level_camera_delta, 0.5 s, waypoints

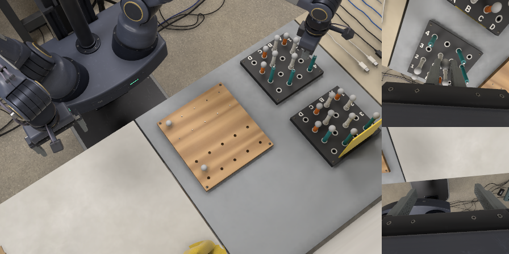R -381 1003 411, 0 100 0, -83 0 -56, 110. L 303 1112 729, -1 100 0, -51 0 -86, 18. Base. Camera 2063, -4 92 40, 100 5 0

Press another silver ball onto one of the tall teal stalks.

R500500500 L539517519500500499482 B500500500
